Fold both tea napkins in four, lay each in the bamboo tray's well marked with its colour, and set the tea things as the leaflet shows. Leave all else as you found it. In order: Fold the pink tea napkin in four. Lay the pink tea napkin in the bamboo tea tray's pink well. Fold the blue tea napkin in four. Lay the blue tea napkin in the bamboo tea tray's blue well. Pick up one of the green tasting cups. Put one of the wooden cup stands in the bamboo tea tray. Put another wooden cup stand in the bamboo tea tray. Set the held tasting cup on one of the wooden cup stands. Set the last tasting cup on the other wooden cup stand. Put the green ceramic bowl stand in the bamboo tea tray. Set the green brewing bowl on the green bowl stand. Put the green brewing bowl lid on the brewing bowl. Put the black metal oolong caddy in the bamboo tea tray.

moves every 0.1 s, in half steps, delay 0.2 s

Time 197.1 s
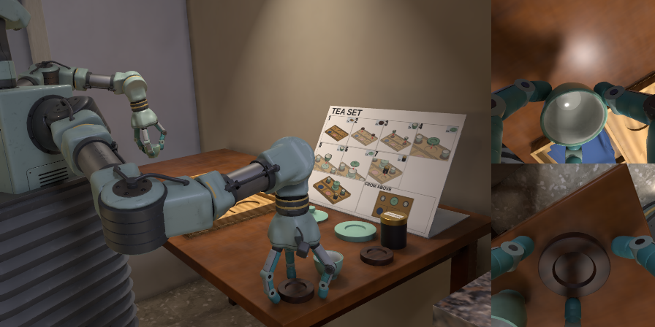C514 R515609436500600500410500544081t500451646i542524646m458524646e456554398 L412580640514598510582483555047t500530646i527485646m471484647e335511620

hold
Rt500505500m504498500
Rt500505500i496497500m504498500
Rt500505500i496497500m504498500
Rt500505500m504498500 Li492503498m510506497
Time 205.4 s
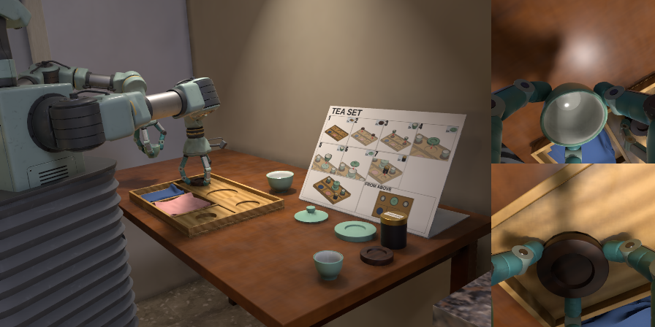C514 R454605616500600500455500410063t500461646i534519646m466520646e467528548 L411580640514598510582483555047t500530646i527484646m471484647e334510620

hold
hold
hold
Rt500504499i496497499m504498499
Rt500501500i500500501m501500500
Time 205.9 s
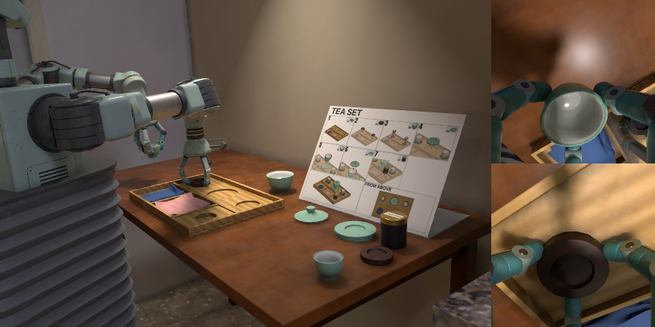C514 R454605616500600500455500410063t500461646i534519646m466519646e467529548 L411580640514598510582483555047t500530646i527484646m471484647e334510620

Rt500498500i501501500m499501500
Rt500497500i502501500m498501500
Rt500496500i503502500m496502500
Rt500495500i505503500m494503500
Rm495503500
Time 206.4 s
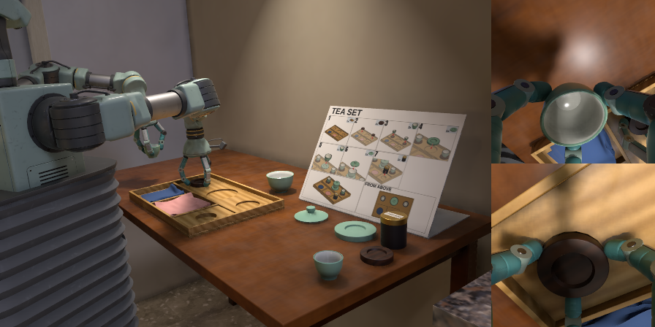C514 R454605616500600500455500410066t500459647i536520646m464521646e467529548 L411580640514598510582483555047t500530646i527484646m471484647e334510620

Rt500497500m497502500 Li493504498m511507496
hold
hold
hold
